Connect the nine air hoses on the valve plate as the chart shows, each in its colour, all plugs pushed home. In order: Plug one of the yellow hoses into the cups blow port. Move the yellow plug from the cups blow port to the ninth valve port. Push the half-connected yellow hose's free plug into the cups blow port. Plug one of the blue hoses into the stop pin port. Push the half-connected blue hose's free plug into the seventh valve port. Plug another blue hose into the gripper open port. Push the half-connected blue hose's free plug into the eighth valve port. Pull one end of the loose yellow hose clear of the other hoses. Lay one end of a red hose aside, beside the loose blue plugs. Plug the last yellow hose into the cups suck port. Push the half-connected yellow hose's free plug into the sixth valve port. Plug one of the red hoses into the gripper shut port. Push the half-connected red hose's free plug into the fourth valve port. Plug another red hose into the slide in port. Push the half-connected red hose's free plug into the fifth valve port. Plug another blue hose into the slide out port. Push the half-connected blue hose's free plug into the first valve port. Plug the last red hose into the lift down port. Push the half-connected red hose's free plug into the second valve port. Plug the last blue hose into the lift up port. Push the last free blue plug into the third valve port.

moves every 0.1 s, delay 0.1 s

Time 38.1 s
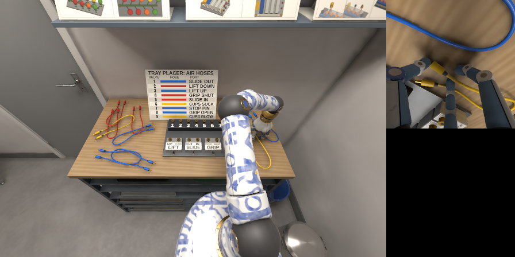C550 R592676386500600503515503401040t500451646i515509646m485508647e531582340 E500550

Rt500504500
Rt500503501
Rt500502502
Rt500501502
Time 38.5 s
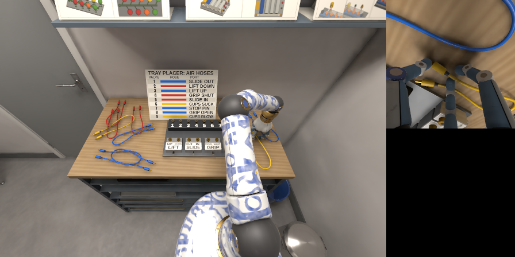C550 R592676386500600503515503401039t500453647i515509646m485508647e531582340 E500550

Rt500499501i497498500m503498500
Rt500497500
Rt500496499
Rt500495498i497498500m503499500
